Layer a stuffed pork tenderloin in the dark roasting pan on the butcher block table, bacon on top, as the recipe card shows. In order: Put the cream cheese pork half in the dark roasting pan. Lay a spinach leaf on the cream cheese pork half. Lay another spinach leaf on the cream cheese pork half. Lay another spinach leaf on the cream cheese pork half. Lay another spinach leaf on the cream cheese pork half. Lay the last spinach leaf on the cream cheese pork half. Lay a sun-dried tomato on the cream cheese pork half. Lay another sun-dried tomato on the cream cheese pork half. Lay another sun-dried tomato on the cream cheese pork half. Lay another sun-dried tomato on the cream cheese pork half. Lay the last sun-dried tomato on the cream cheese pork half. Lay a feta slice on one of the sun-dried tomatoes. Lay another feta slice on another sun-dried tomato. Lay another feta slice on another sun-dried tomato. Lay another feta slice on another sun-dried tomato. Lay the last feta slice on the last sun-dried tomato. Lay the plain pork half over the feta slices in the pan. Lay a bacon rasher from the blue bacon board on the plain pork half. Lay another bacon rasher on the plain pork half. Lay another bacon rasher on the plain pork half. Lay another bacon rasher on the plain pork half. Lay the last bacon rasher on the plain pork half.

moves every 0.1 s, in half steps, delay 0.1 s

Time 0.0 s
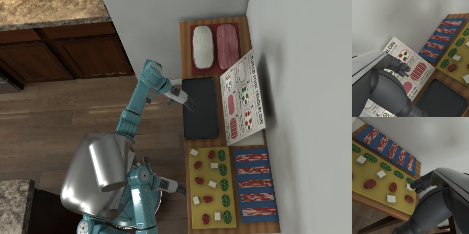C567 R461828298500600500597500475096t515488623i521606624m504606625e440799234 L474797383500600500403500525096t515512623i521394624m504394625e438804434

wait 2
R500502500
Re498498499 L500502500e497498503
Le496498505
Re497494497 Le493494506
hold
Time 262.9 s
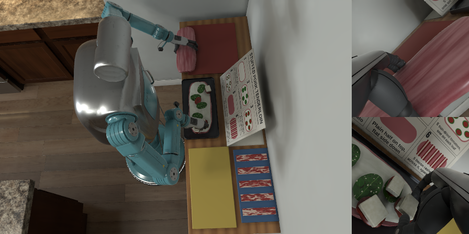C567 R491867381500600500599500490027t517517607i517575608m507544564e456817311 L478877512528596497404528505096t516521618i522389621m502393622e385792518

Rm500500506
Rm500500506
hold
R500498498
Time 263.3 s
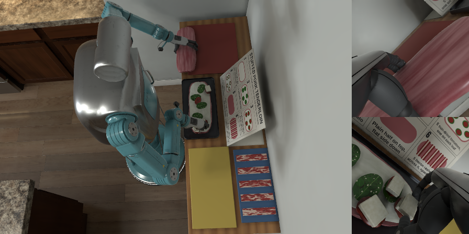C567 R491867381500600500599500490028t516518606i516577608m507544572e456817311 L478877512528596497404528505096t516521618i522389621m502393622e386792518

R500486498
R500474502
R500476522500498500500
R501484546500496500500e519506542
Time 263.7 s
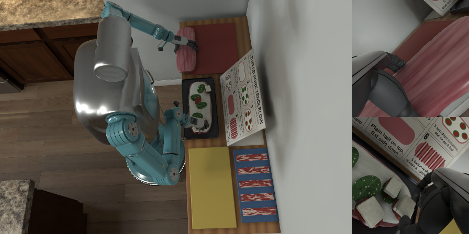C567 R491863382500600500599500490028t516518606i516577608m507544574e457817312 L478877512528596497404528505096t516521618i522389621m502393622e386792518

R505492566500494500500e523508560
R507498578500492500500e519508572
R505500584500492500500e515508578
R505498586500492500500e513504578
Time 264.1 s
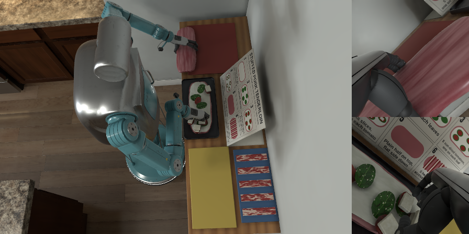C567 R492862396500600500600500494028t516518606i516577608m507544574e461819327 L478877512528596497404528505096t516521618i522389621m502393622e386792518

R505498586500490500500e511500576
R505498584502490500500e509496574
R503500574502492500500e507494566
R503500562500494500500
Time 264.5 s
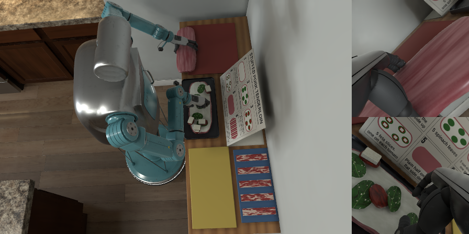C567 R493862415500600500600500501028t516518606i516577608m507544574e463818342 L478877512528596497404528505096t516521618i522389621m502393622e386792518

R503510542500496500500
R502518522
R500514508
hold
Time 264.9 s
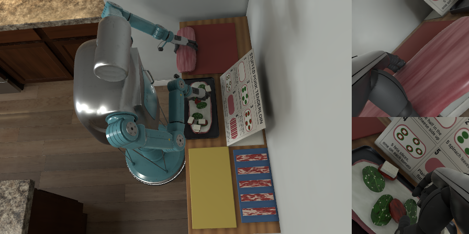C567 R493864422500600499600500503028t516518606i516577608m507544574e463818348 L478877512528596497404528505096t516521618i522389621m502393622e385792518

hold
hold
R498510498500506500500
R498522498500510500500
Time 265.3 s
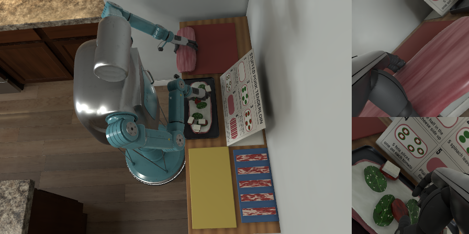C567 R493865422500600500600500502028t516518606i516577608m507544574e462818349 L478877512528596497404528505096t516521618i522389621m502393622e385792518

R498526498
R500526500
R500522498500502498500
R500514500
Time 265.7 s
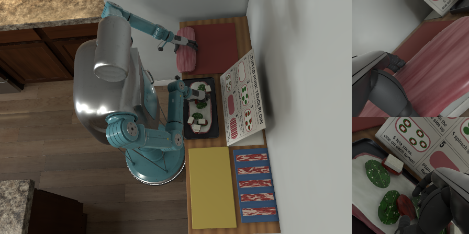C567 R493871422500600500600500498028t516518606i516577608m507544574e460819349 L478877512528596497404528505096t516521618i522389621m502393622e386792518

R500508500
hold
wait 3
Rt500505500i500495499
hold
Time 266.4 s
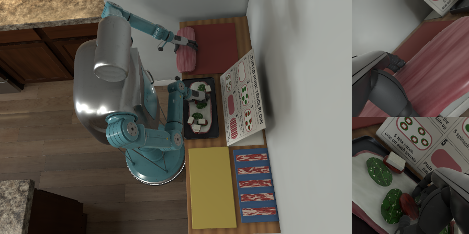C567 R493872422500600500600500498028t516518606i516577608m507544574e460819350 L478877512528596497404528505096t516521618i522389621m502393622e386792518

Rt501504500i501495500
Rt501502500i501495500
Ri501495500
Rt500498500i499500500
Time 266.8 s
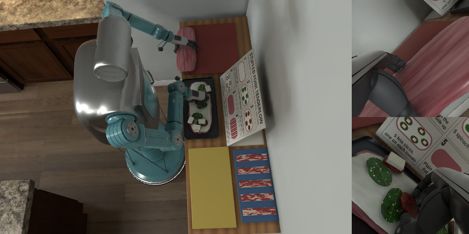C567 R493872422500600500600500498020t517522606i517570608m507544574e460819350 L478877512528596497404528505096t516521618i522389621m502393622e386792518

Rt500501499i500497499
Rt500504499i501495498m500500497
Rt500506499i501493498
Rm500500497
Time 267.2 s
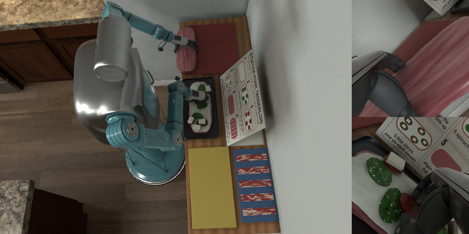C567 R493872422500600500600500498018t517523606i517568607m507544572e460819350 L478877512528596497404528505096t516521618i522389621m502393622e386792518

Rt501505499i501494499m500500497
Rt501506498m500500497
Ri501494498m500500497
Rm500500497
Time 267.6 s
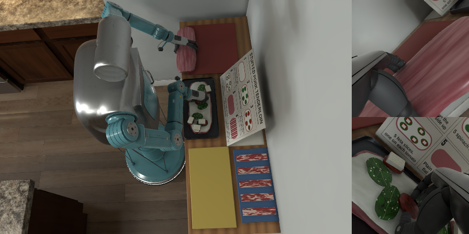C567 R493871422500600500600500498017t517524606i517568608m507544569e460819350 L478877512528596497404528505096t516521618i522389621m502393622e386792518

R500498500
R500494502t500504499m500500497
R500486504
R500478508
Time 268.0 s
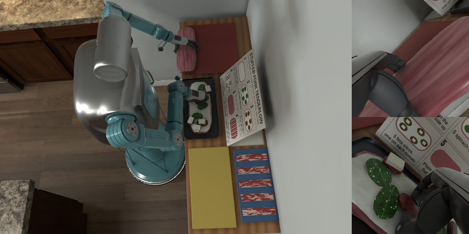C567 R493871423500600500600500498016t517525606i517568608m507544565e460819350 L478877512528596497404528505096t516521618i522389621m502393622e386792518

R498474508m500501498e514492506
R498472510e518488506
R500478508e514488506
R500490504500500502500
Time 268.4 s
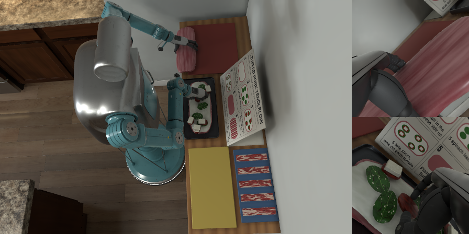C567 R493866424501600500600499498017t517525606i517568608m507545563e462817351 L478877512528596497404528505096t516521618i522389621m502393622e385792518

hold
hold
R502498498500484500500
R504496496500468500500
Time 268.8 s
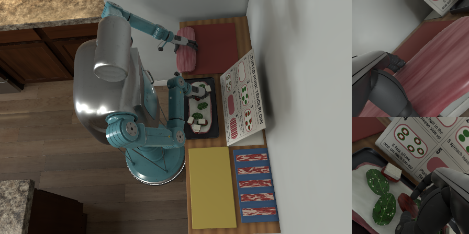C567 R493864425500600500600500499017t517525606i517568608m507545563e464816351 L478877512528596497404528505096t516521618i522389621m502393622e386792518

R504498492502460500500
R504500492502460500500
R504500492500462500500
R504498494500462500500e529482462
